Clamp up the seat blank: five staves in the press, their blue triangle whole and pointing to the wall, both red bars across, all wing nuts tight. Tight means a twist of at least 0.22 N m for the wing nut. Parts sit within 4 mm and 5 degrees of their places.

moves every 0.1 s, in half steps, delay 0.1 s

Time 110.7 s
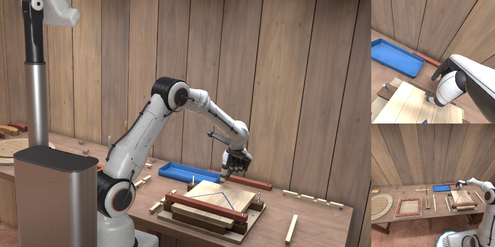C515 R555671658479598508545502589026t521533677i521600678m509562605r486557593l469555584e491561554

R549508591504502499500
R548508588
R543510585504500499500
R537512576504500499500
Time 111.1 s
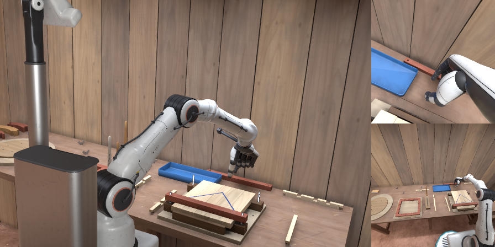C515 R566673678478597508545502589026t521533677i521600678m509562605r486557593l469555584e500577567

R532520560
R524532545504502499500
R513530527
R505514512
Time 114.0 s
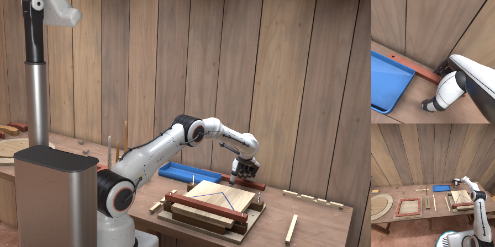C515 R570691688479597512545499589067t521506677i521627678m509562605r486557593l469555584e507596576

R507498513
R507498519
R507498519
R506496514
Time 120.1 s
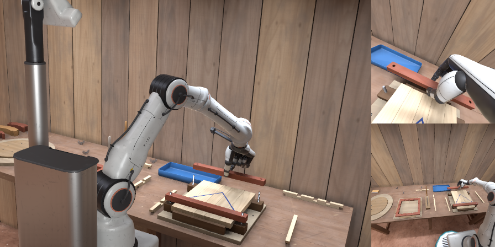C515 R556664651479597514545497589009t522548675i521592677m509564589r486561580l469559573e490558550

R482496436
R487512454499496502500
R493512477
hold
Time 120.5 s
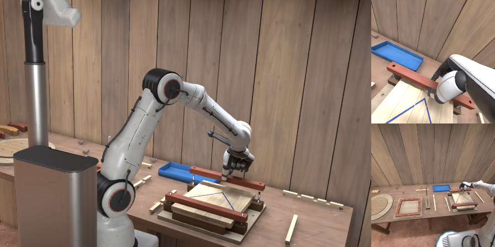C515 R552664638479597514544496590009t522548675i521592677m509564589r486561580l469559573e485552542

R499498497497500501500
R499498497497500501500
hold
hold
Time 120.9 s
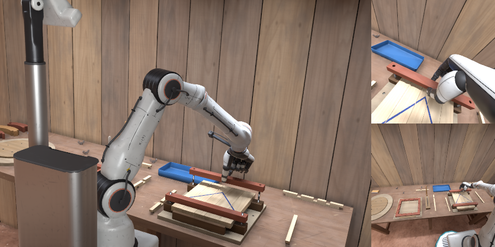C515 R552664638478597513544498590009t522548675i521592677m509564589r486561580l469559573e486553542

R498500499t502528489i505471489
hold
R498502499
R498502499
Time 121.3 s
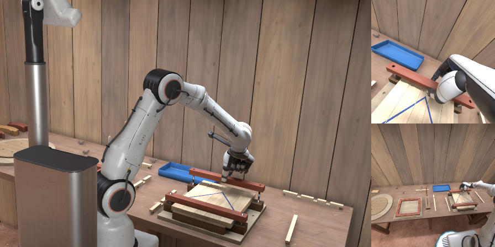C515 R552665638478597513544498590009t521548675i521592677m509564589r486561580l469559573e486553542

R498504499
R499504497
R497508497
R498508499
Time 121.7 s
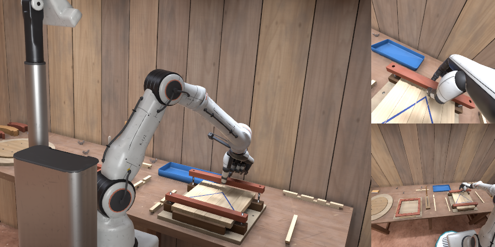C515 R552666638478597513544498590009t521548675i521592677m509564589r486561580l469559573e486553543

R498504499
hold
hold
hold
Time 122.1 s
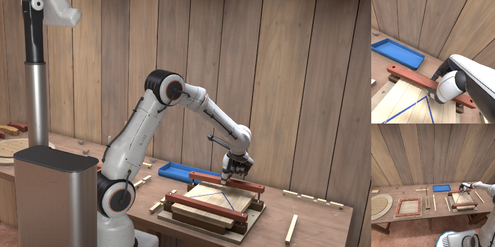C515 R552668638478597513544498590009t521548675i521592677m509564589r486561580l469559573e487554543

R501498498
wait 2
R497496495
R497496495502502501500
hold
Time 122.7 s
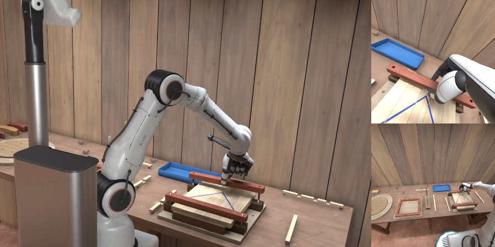C515 R552668638478597513545498589009t521548675i521592677m509564589r486561580l469559573e487553543

hold
R500498500
R498498499500498500500
hold
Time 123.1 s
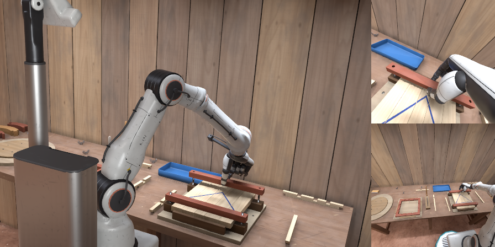C515 R552668638478597513544498590009t521548675i521592677m509564589r486561580l469559573e487553543

hold
R498504499
R498514499
R499518497
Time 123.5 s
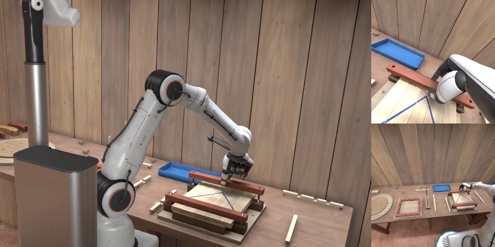C515 R552669638478597513544498590009t521548675i521592677m509564589r486561580l469559573e488554543

R499518497
R499516497
R499516497500500500500
R499508497
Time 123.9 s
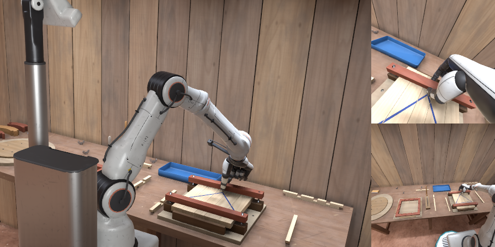C515 R552673638477597513544498590009t521548675i521592677m509564589r486561580l469559573e489555544

hold
hold
R498498499
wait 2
R499500497t501514496i502485496
Rt500499500i500499500
Ri500501500
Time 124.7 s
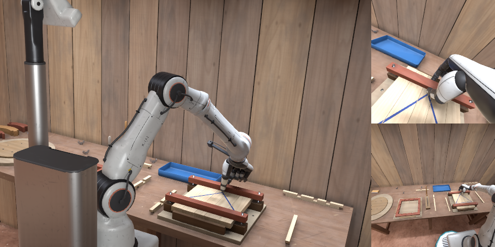C515 R552674638477596513544498590010t521547675i521593677m509564589r486561580l469559573e489555545

Rt500499500i500501500
Rt500499500i500502500
Rt500498500i500502500
Rt500490500i500506500m500499506r500497504l501498503
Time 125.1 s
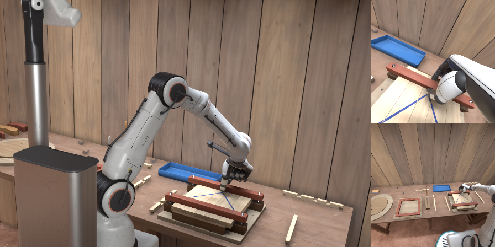C515 R552675638477596513544498590013t521545675i521595677m509564589r486561580l469559573e490556545

Rt500489501i500506501m500499508r500496505l500498504
Ri500504501m500499508r500497509l501497508
Ri500500501m500500509r500500506l500499505
R498486499i500497500m500499507r500500504
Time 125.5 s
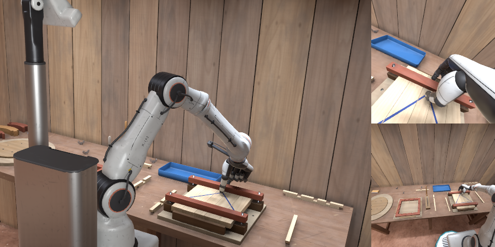C515 R552675638477596513544498590026t521535676i521602678m509562597r486557587l469556579e490556545

R498470499i500498500m500499505r500500503l501500502
R497454501m499500503r500499504l501500502
R496448507r500500503l501500502
R488448526501496496500r500500503l500500502
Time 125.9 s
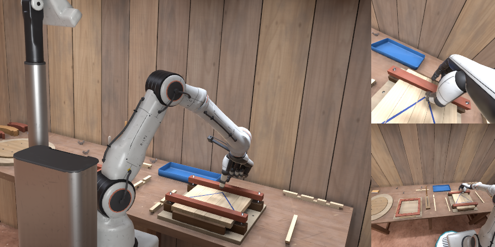C515 R552666639478596514544498590026t521534676i521600678m509561604r486557592l470556582e486553543

R473458552503486490500m500500501l500500502
R463464572505478485500l500499502
R461466578507472479500l501499501
R463468572507472477500
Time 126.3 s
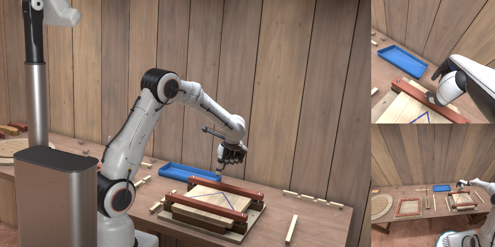C515 R545658653486598514530491595026t521534676i521600678m509561605r486557594l469556584e483553546

R464470568507472477500
R465472566507472479500
R465470573505472478500
R462468580504476480500
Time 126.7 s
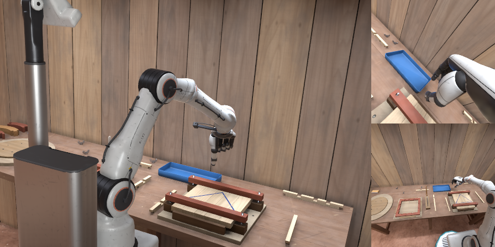C515 R539653667498599515509485598026t521534676i521600678m509561605r486557594l470555584e481554550

R458464587504482487500
R459464590502490492500
R460462596
R464466587
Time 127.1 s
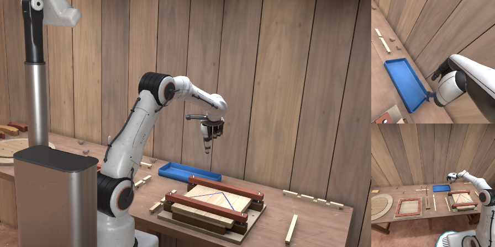C515 R531645687506599516496484599026t521534676i521600678m509561605r486557594l470555584e480558558

R469470572
R479478548
R490490518
hold
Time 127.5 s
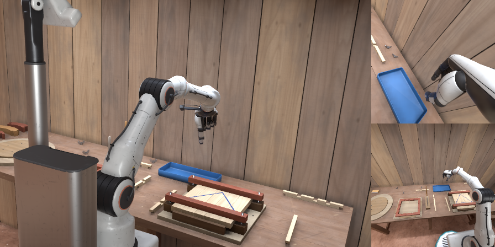C515 R524640701506599516496484599026t521534676i521600678m509561605r486557594l470555584e480564567

hold
R501498498
hold
B500502500
B500506500
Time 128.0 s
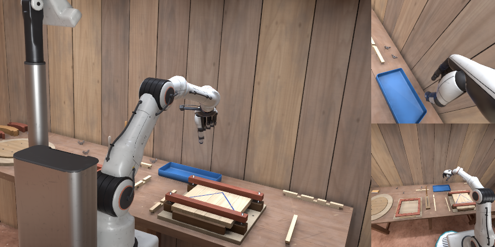C515 R524640701506598517496483599026t521534676i521600678m509561605r486557594l470555584e479564567

B501513500
B501520500
B502527500
B502534500
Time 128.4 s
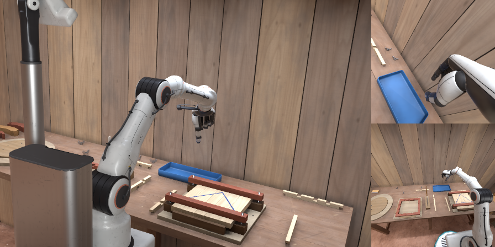C515 R520640703505598517496483598026t521534676i521600678m509561605r486557594l470555584e475564569

B502540500
B502545500
B503551500
B503555500
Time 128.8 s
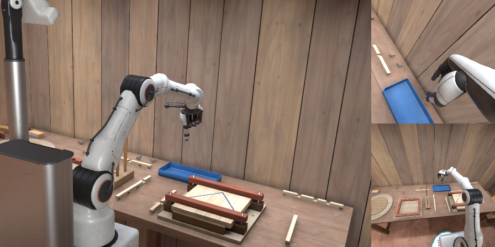C515 R505640711505598517496483598026t521534676i521600678m509561605r486557594l470555584e459564577

B503559500
B504564500
B504566500
B504568500
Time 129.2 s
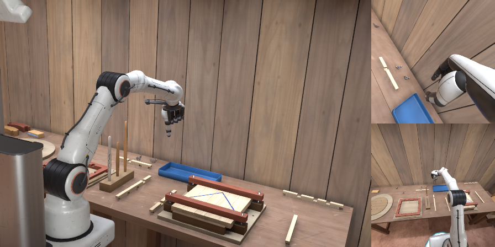C515 R478640724505598517496483598026t521534676i521600678m509561605r486557594l470555584e430564592

B504569500
B504570500
B504571500
B504571500
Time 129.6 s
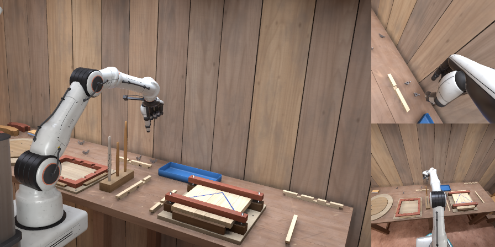C515 R454640737505598517496483599026t521534676i521600678m509561605r486557594l470555584e409564603

B503569500
B503569500
B504565500
B504564500
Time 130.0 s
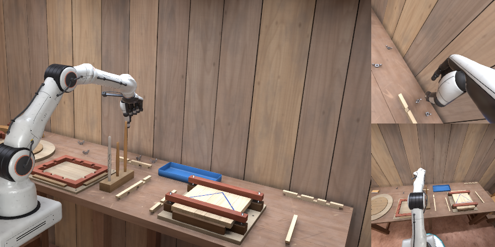C515 R426640751506598517496483599026t521534676i521600678m509561605r486557594l470555584e382564617

B503558500
B503555500
B503550501
B502545501
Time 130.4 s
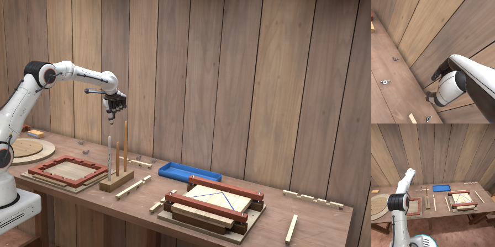C515 R403640763506598517496483599026t521534676i521600678m509561605r486557594l470555584e358564629

B502539500
B502533499
B502527500
B501520500
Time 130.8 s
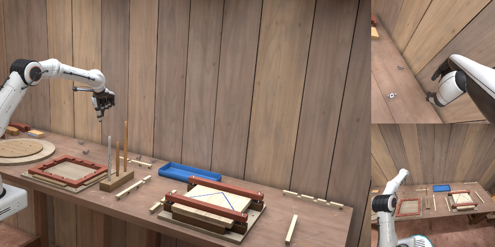C515 R387640771506598517496483599026t521534676i521600678m509561605r486557594l470555584e342564637

B501513500
hold
hold
hold
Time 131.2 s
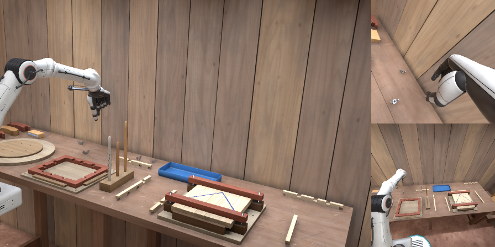C515 R382640774506598517496483599026t521534676i521600678m509561605r486557594l470555584e337564640

hold
hold
R484518518500494494500t500504500i500495500
R467538538499486489500t500510500i500489500
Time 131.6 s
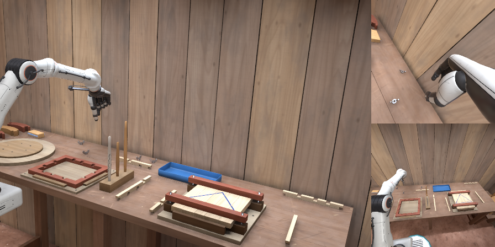C515 R382640773505598517496483599026t521534676i521600678m509561605r486557594l470555584e337564639

R452554552498480485500t500503500i500495499
R449556557500476479500t502514497i502485496m500501497r500500497l500501498
R443558562501474477500t500501500i500496500m500501501r499500500l500500501
R442558564499472477500t500502501i499499501l500500501
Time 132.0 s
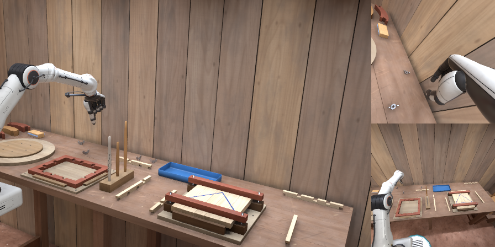C515 R372652786516597517478486597009t522544675i523587676m509562603r486557593l470556583e335574651

R444558560496474478500t499498502i499502502r500500502
R445562556496474478500t500502499i500496499r501500500
R449562555498476479500t501516495i502483495m500500496r500500496l501500497
R455562551499480483500t500501500i500501500m500499500r500500499l501500500
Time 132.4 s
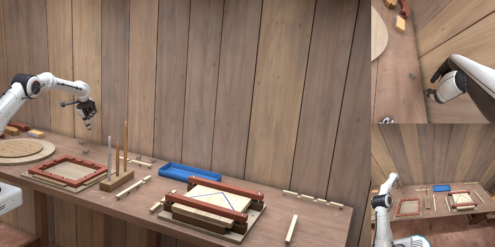C515 R360666799529594518458496591008t522545676i522586677m509562606r486557594l470555585e331588663

R465560537499486489500m500500501r500500501
R478552523i498510503l500500502
R491528510503498499500
R499506502
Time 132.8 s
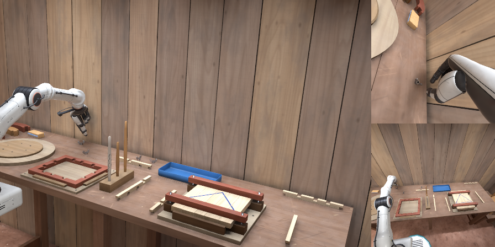C515 R354678806534592518450501587008t521546676i522587678m509562606r486557594l470555585e329599668

hold
hold
hold
hold
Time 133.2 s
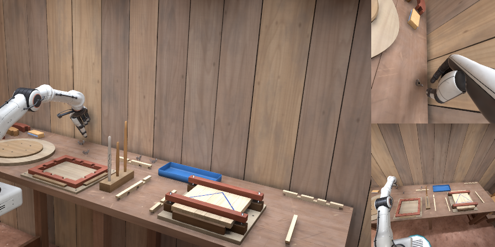C515 R354679807534592519450500587009t521545677i522588678m509562606r486557594l470555585e329599668

hold
R503496497
hold
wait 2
R497514497500496500500
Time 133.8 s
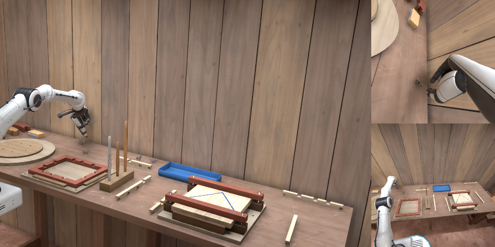C515 R354679807534592520450500587009t521545677i522588678m509562606r486557594l470555585e329599668

R494530498501492498500
R494540498
R498538499500498500500
R501530498
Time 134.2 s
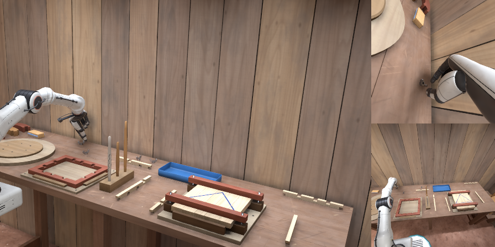C515 R353687807534592520447501585009t521545677i522588678m509562606r486557594l470555585e329603670

R501522498
R499512496
hold
hold
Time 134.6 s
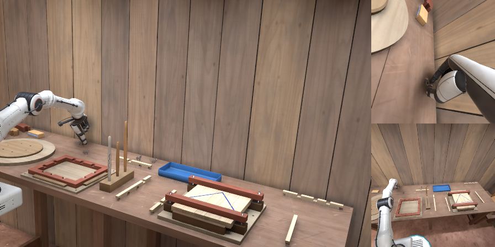C515 R353691807534592520447501585009t521545677i522588678m509562606r486557594l470555585e330604670

hold
Rt500503500i500497500
Rt500506500i501494500
hold
Rt500505500i501494500
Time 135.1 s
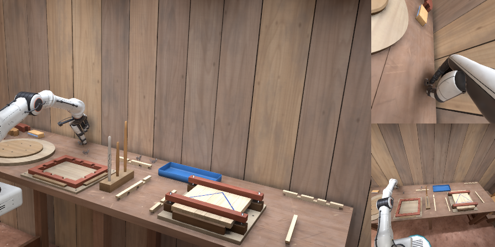C515 R353690807534592521447500585003t521549677i522584678m509562606r486557594l470555585e330604670

Rt500504500i501495500
Rt500504500i501494500
Rt500504500i501494500
Rt500505500i500495500
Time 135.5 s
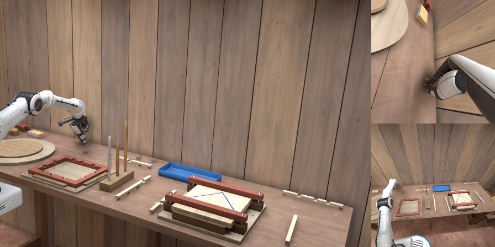C515 R353690807534592521447500585000t522554677i523577679m509562606r486557594l470555585e330604670

Rt500503499i500496499m500500499
R501498498t501510496i502489495m500500496r500500497l500500497
Rt502516494i503483493m500499495r500500496l501500496
Rm500500495r500500496l501501496
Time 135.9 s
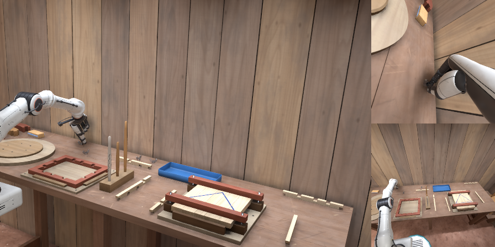C515 R353690807533592521447500585000t521555676i524576678m509562603r486557593l470556583e330604670

Rt501509497i501491497m500500495r500500496l501501496
R501494496t501507498i501493497m500500496r500500496l501501496
R501478496m500500496r500500496
R501458496m500500496r500501496l500501497
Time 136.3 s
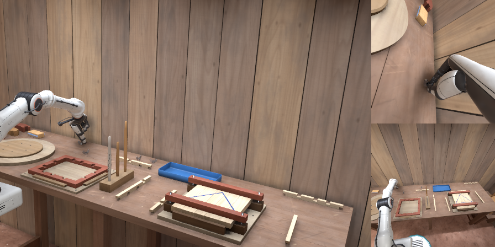C515 R353690807534592521447500585000t521556676i523576678m509562597r486557587l470557578e330604670

R501440496i501491497m500500496r499501496l500501497
R502440494i501492498m500500496r499501496l500501497
R501458496i501491497m500500496r499501496l500501497
Ri501492497m500501496
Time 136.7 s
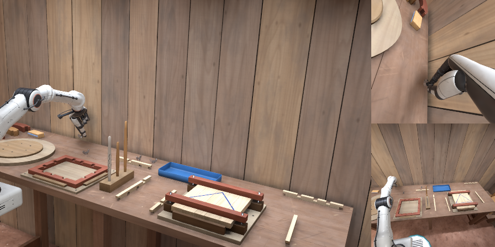C515 R353678807534592521447500585000t521556676i523576678m509562592r486558582l469558574e329599668

R501498498t502509497i502490496r500502498l500501498
Rt501507498i501492498m500501498
R504494493m500501499r500502499
R524486478r499502499
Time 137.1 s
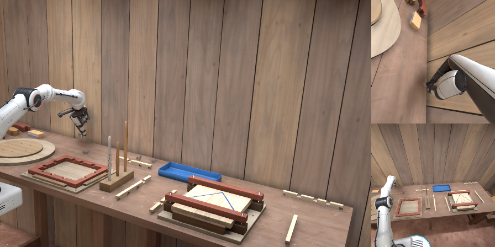C515 R353678807534592521447500585000t521556676i523576678m509563589r486560580l469559572e329599668

R545472462500502500500
R564460449500504500500t501509497i501491496
R575456440499504502500
R583454436499506502500t502511496i502490496
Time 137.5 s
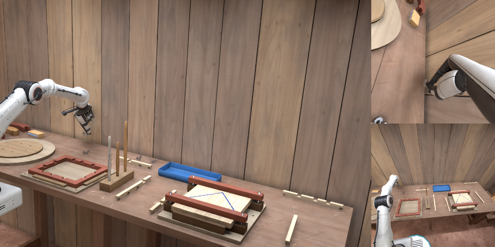C515 R364672799534592521448500586000t521555676i523575678m509564589r485561579l469559572e332590664

R583456436497506501500t502512496i502488496
R580456437498506499500t502514496i503486495
R580456437498506499500t502515495i503484494
R578454438497506501500t502517494i503482493
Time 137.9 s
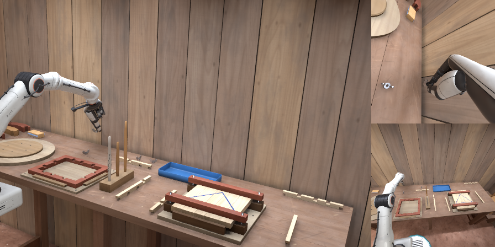C515 R384661784535592519453499588000t521556676i524576678m509564589r485561579l469559572e340577652

R580454439497506501500
R582456440498506499500
R580458439498506499500
R580458437498506499500
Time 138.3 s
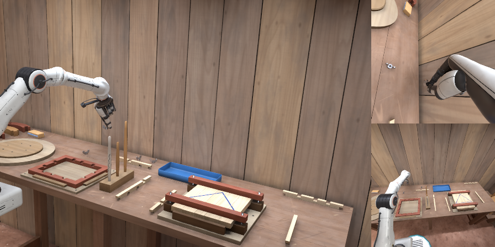C515 R400653772535592518456499590000t521556676i524576678m509564589r485561579l469559572e344573646

R580456437498508499500
R583454436497508501500
R581452435497506501500
R581452435498508499500
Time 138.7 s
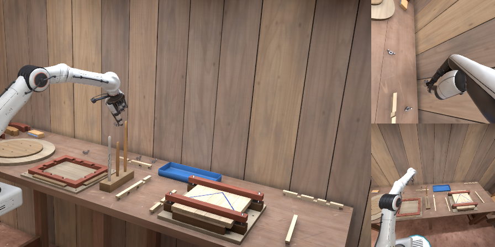C515 R418643759536592516460500592000t521557676i524576678m509564589r485561579l469559572e349570639

R580452437498508499500
R578454438498506499500
R577458436498508499500
R577464428500508500500
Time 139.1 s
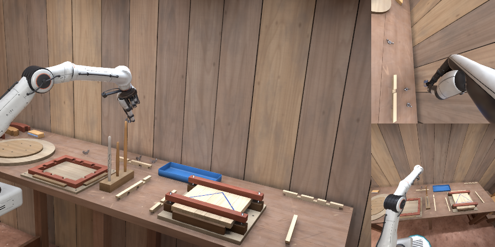C515 R436633745537592514465500594000t521557676i524576678m509564589r485561579l469559572e355570634

R575470421500506500500t503514495i502485494
R569480413498508499500t503515494i503483493
R560488410498508499500t503516494i503482493
R555498404500508500500t503514495i502485494
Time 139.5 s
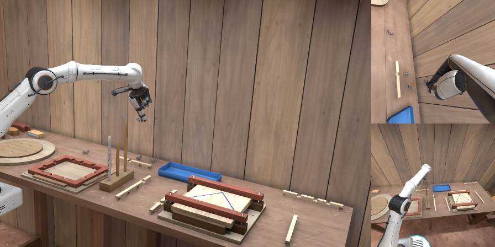C515 R454628725537592511471500596000t522556676i524575678m509564589r485561579l469559572e361569625

R549508402500506500500t502512496i501487495
R543514402498506499500t502511497i501489496
R537518402498508499500t502509498i501491497
R536522398498508499500t503511497i502489496
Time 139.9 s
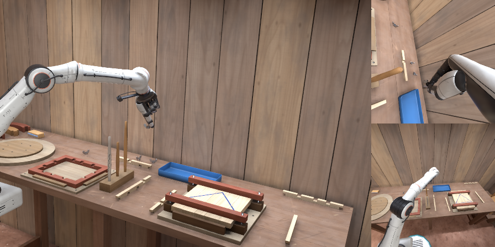C515 R465631704538592510476500597000t521556676i523575678m509564589r485561579l469559572e362565616

R535526396497508501500t502509497i501491497
R533528395497506501500t502511496i502489496
R532526399500506500500t502509497i501490497
R531526401498508499500t502507498i501492497
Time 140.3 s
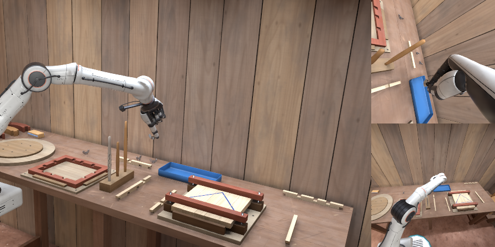C515 R472637684538592508480500598000t521556676i523576678m509564589r485561579l469559572e363563610

R532526399497508501500
R530526398497506501500t502508498i501491497
R529526400498506499500t502507498i501493498
R529526400500506500500
